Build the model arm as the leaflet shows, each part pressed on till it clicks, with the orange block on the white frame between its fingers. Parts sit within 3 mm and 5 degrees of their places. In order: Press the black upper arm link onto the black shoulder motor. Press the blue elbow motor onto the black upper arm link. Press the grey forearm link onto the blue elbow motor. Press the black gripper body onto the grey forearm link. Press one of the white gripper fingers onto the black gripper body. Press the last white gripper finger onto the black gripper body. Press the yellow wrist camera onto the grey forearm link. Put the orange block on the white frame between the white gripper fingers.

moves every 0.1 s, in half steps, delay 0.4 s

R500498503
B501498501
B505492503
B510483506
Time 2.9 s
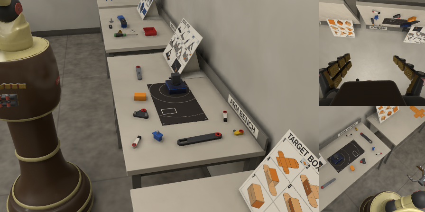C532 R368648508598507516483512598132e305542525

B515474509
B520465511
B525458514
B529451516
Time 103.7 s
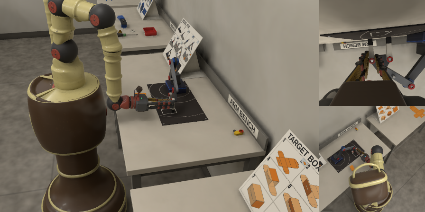C532 R511708589597513520480494598019e436595578

hold
hold
hold
hold
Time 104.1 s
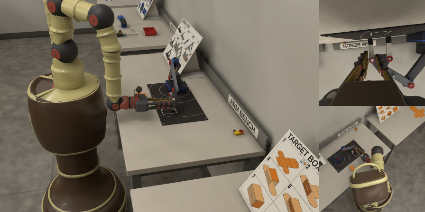C532 R510708589597513520480494598032e434596579

hold
R490498498
R485498495497498503500
R479498479495492510500
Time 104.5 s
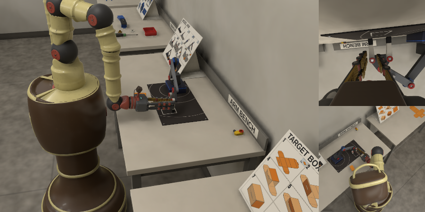C532 R510708589597513521480494598033e434595579

R480496464492486518503
R489496441488478529500
R506498427484472540508
R532500417481468548500
R556502421481468551511
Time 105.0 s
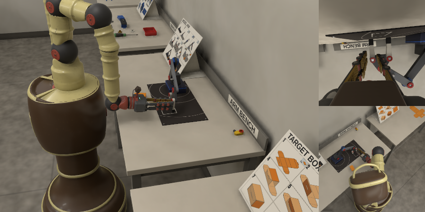C532 R508709586596517523477495597033e430592575

R577500434481470551500
R592498447482476550503
R602494460482484547500
R606492470483490541500
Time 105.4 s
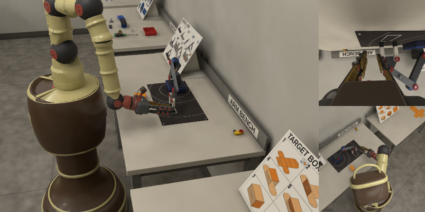C532 R511709572581544538460496592039e428579569

R607490477486494536500
R606490480486498533500
R608490478485504529500
R610488477484508527500
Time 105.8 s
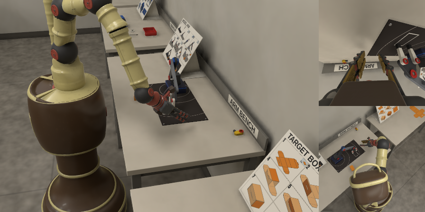C532 R530710562555572542448490585046e442575568

R608490476484510524500
R606490473483512520500
R601494471482516518500
R597494472482518516500
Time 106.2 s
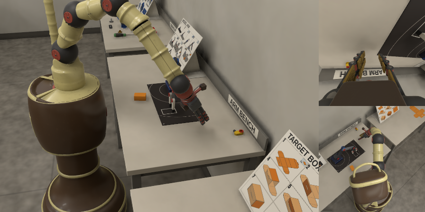C532 R553709557537586535450486585046e457581570

R586496474482520513500
R570500477482518507500
R550502481485516505500
R532504488487514503500
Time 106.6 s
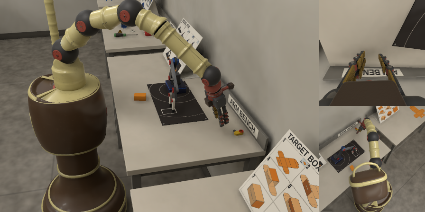C532 R574708552525594523459489591046e472594572

R518504493491510502500
R509502498494506500500
hold
hold
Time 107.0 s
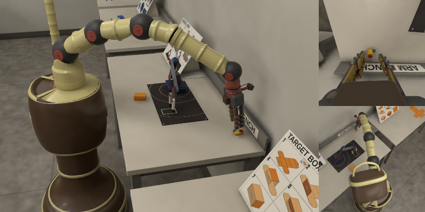C532 R588709547520597510470497595046e479606574

hold
hold
hold
hold
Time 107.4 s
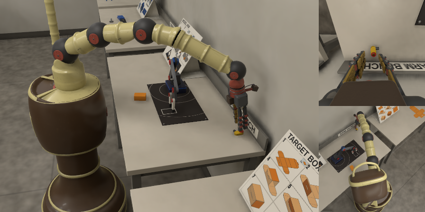C532 R591710546520598506474500597046e480608575

hold
R494496502
hold
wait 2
R501508507
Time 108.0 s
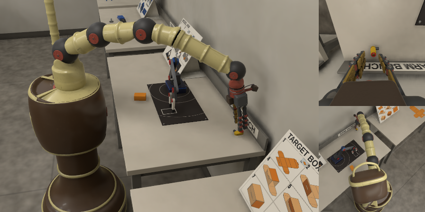C532 R590710546520598506474500597046e480608575

R505524512500502500500
R507540515
R509544511
R507538508
R503528503
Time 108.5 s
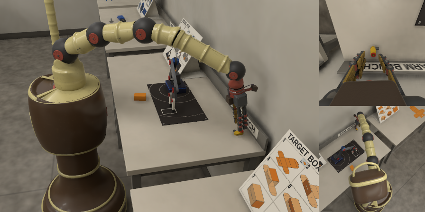C532 R591711547520598506474500597046e481610575

R500510503
hold
hold
hold
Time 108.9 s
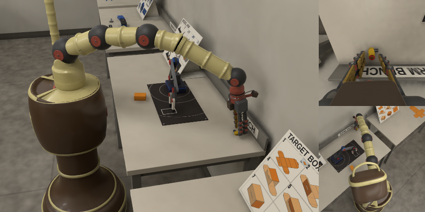C532 R593720549520598506475500597046e483617575

hold
R497496500500500500487
hold
R496496501
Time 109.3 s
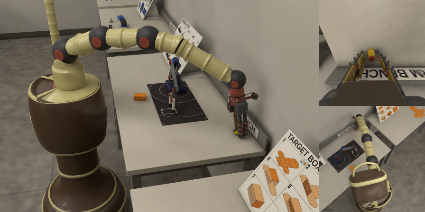C532 R593721549520598506475500597046e483617575

hold
hold
hold
R496496501500500500468
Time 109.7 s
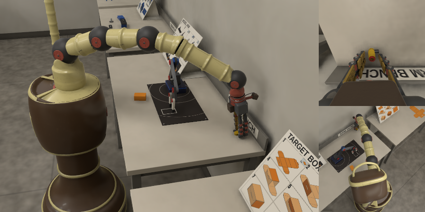C532 R593721549520598506475500597044e484617575

hold
hold
hold
hold
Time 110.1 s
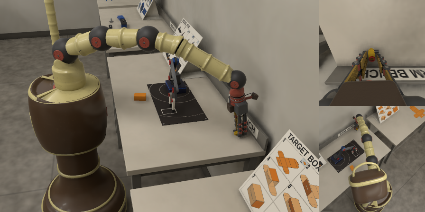C532 R593721549520598506475499597029e484617575

hold
hold
hold
R497488503499500498500
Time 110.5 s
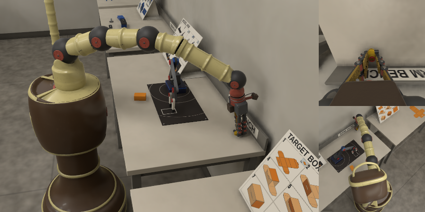C532 R593721549520598506475499597023e484617575

R494482502496498498500
R487470500487490498500
R476462497479480497500
R459452495468470496500
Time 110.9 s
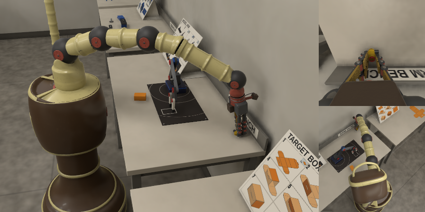C532 R593721549520598506475500597023e483617575

R443448491461460497500
R424446489453452498500
R413446482453446501500
R404448480454444502500
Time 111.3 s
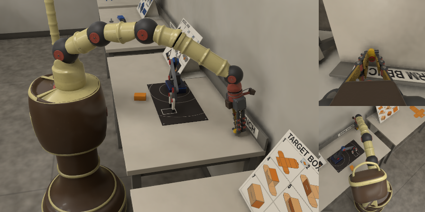C532 R589715548523597495463513592023e479604579

R401446477459442504500
R400446475463442503500
R400444473466440503500
R401446471470440502500
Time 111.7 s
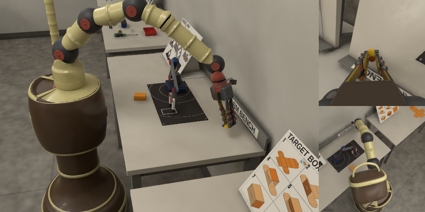C532 R573705544530592475435539565023e466582585

R406448473474440501500
R425458477480450499500
R445468482487462498500
R460476484490470498500
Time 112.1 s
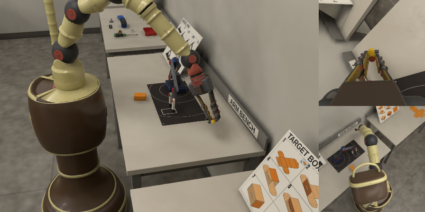C532 R553694539543585468416550522023e448566586

R462476483492472497500
R448470476489462491500
R429460469487448485500
R416458467486436478500
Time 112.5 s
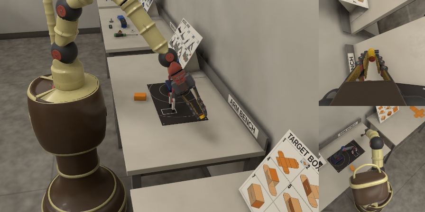C532 R541687534553580473416553491023e437556583

R415458465485436471500
R423466466487438464500
R433472465488442458500
R440478467488446452500
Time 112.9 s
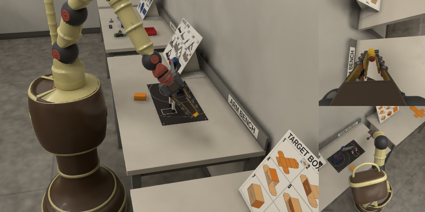C532 R529681529568572486429558459023e427548576

R447480469488452447500
R456486477491460447500
R469488482493468448500
R481492490495478460500
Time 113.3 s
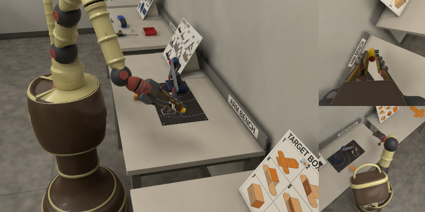C532 R515675521585551512470567432023e419552560

R489494494496486471500
R494496500498494483500
hold
hold
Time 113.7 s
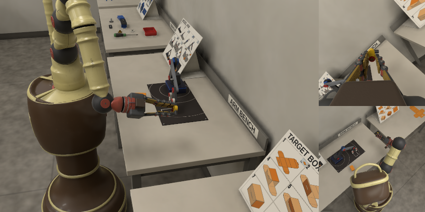C532 R508673517593522530508566426023e419565541

hold
hold
hold
R500496500
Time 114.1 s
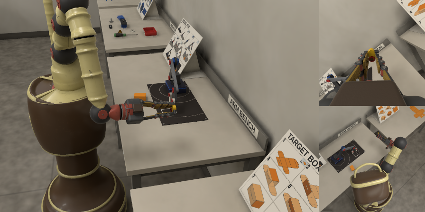C532 R508673517593515533515565425023e419568538

R500496500
hold
hold
B500501500
B500507500
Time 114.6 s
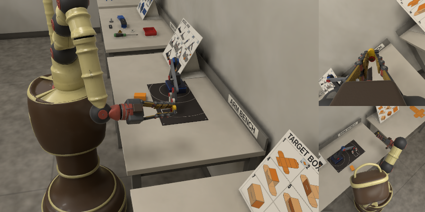C532 R508673517593516533515565426023e419569538

B500517500
B500529500
B500540500
B500550501
B500558501
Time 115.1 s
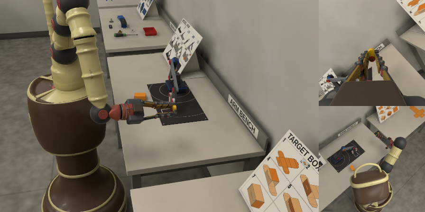C532 R508673518593516533515565426023e419568540

B500564501
B500569500
B500572500
B500574500
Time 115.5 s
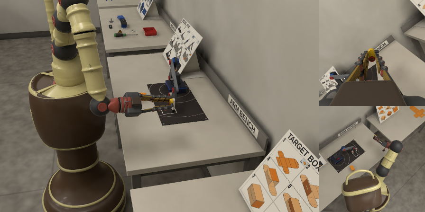C532 R504673535593516533515565426023e415568559

B500573501
B500570501
B500564501
B500558500
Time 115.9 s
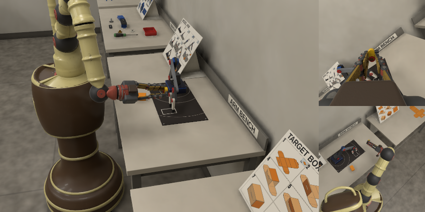C532 R499673562593516533515565426023e409568587

B500550500
B500541500
B500530500
B500518500
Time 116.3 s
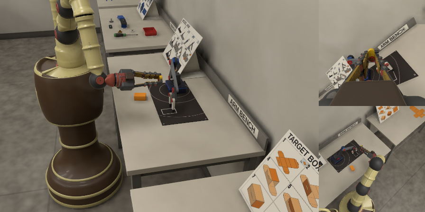C532 R493673589593516533515565425023e404569612

hold
hold
R499498498500498500500
hold
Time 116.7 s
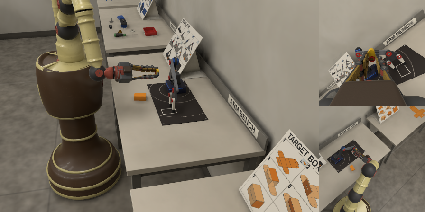C532 R490673604593516533515565425023e401569625

hold
hold
hold
hold
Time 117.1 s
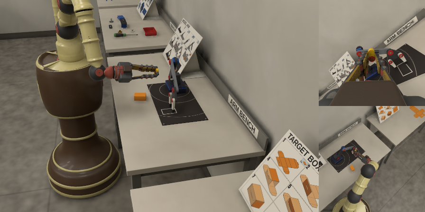C532 R490673604593516533516565426023e401569625

R507506502498500501500
R517518504
R531532505500502503500
R539538503
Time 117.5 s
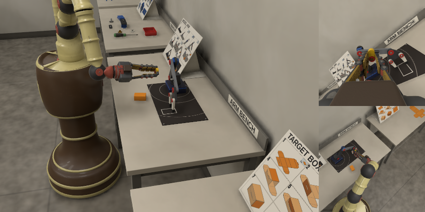C532 R490673605593516533516565426023e401569625

R542536503
R537530503499500498500
R524516503
R513506502500500497500
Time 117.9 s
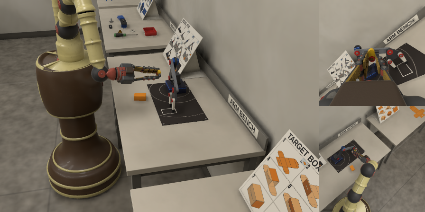C532 R495678605593517533515565425023e406573623

R503496503
hold
hold
hold
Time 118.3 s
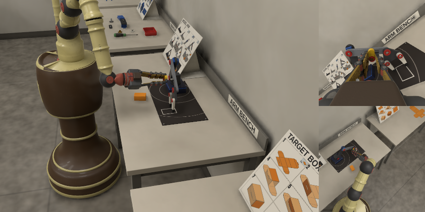C532 R502684605593517533515565425023e411578622

R504498502
R510498505499500498500
R515498505
R516498507
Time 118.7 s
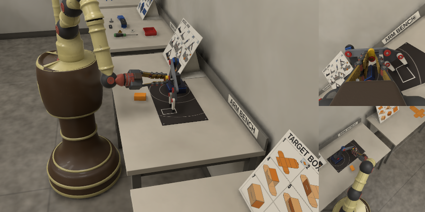C532 R502684606593516533516565425023e411578622

R515496505
R511496504
R508496503
R505496503
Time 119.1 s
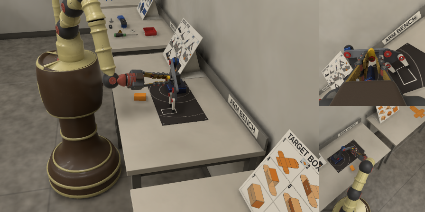C532 R505684606593516533516564425023e413579622

hold
hold
hold
hold
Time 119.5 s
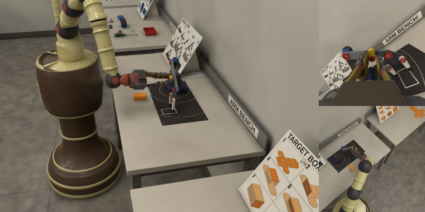C532 R508684607593516533516564425023e414579623

R498496501
R503496503
R511496504
R515496505
R515496505
R511496504
hold
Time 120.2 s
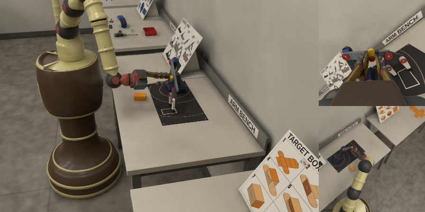C532 R508684607593516533516564425023e415580623

R505496503500502500500
hold
hold
R500496503
